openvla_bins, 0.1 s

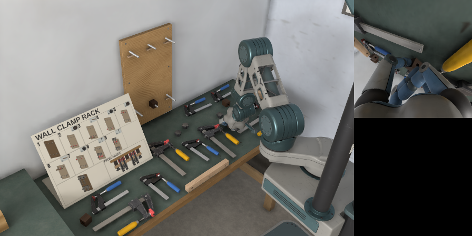R 259 23 1754, -5 22 98, -100 5 -7, 25, tips 0 -18 157, -23 0 96, 0 25 160, 14 0 123. Base. Camera 1119, 0 -79 -61

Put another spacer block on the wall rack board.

127 122 124 128 128 128 16 128 128 128 128 128 128 128 128 128 128 128 128 128 128 128
